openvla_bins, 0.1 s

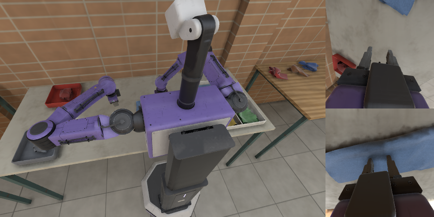R -14 -39 1150, -3 65 76, 99 -9 12, 40. L -305 -48 962, -10 35 93, 35 89 -30, 44. Base. Camera 1667, 3 -65 -76

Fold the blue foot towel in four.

128 129 129 128 128 128 108 128 128 128 128 128 128 119 128 128 128
